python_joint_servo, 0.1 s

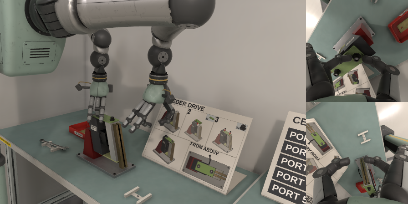R joints 119 77 -129 138 -78 -4 -16, 332 -349 263, 0 0 -100, -97 26 0, 30, tips 0 -25 129, 23 99 132, 0 23 131, -23 102 129. L joints 94 6 -111 117 -70 -6 65, 344 -14 207, 0 0 -100, 70 71 0, 22, tips 0 21 129, 23 -103 129, 0 -19 130, -23 -103 129. Torso joints 851. Base. Camera -307 -938 598, 70 66 -28, 70 -71 6
right.servo_j([2.070, 1.345, -2.258, 2.412, -1.362, -0.076, -0.284])
right.gripper.move(0.030)
right.move_thumb(0.000, -0.025, 0.129)
right.move_index(0.023, 0.099, 0.132)
right.move_middle(0.000, 0.023, 0.131)
right.move_ring(-0.023, 0.102, 0.129)
left.servo_j([1.639, 0.098, -1.939, 2.047, -1.215, -0.102, 1.140])
left.gripper.move(0.022)
left.move_thumb(0.000, 0.021, 0.129)
left.move_index(0.023, -0.103, 0.129)
left.move_middle(0.000, -0.019, 0.130)
left.move_ring(-0.023, -0.103, 0.129)
torso.move(0.851)
base.move(0.000, 0.000, 0.000)

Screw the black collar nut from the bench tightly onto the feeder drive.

right.servo_j([2.071, 1.346, -2.257, 2.412, -1.364, -0.075, -0.284])
right.move_index(0.023, 0.103, 0.128)
right.move_ring(-0.023, 0.103, 0.130)
left.servo_j([1.640, 0.098, -1.939, 2.048, -1.215, -0.101, 1.136])
left.gripper.move(0.019)
left.move_thumb(0.000, 0.018, 0.129)
left.move_index(0.023, -0.102, 0.130)
left.move_middle(0.000, -0.017, 0.130)
left.move_ring(-0.023, -0.102, 0.129)
